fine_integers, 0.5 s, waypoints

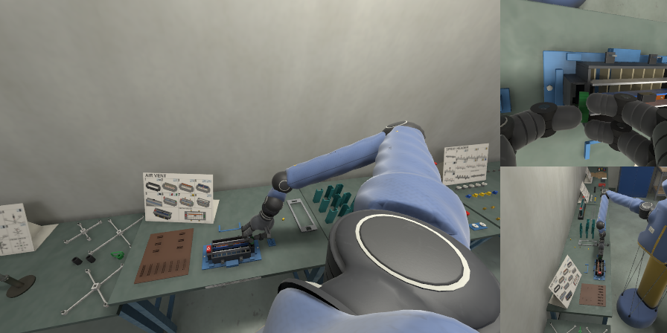R 456 -368 100, 17 28 -94, 50 80 33, 3, tips 0 -14 158, 15 12 161, -15 12 161. Base. Camera 121 -66 877, 61 -52 -60, -65 -76 0
45558,-36791,10000,8308,28927,4870,312,0,-1355,15787,1517,1204,16122,-1517,1211,16104,0,0,0

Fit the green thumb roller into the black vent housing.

45464,-37126,9387,8419,28786,5286,0,0,251,14783,1517,-591,14924,-1517,-486,14912,5,-1,6
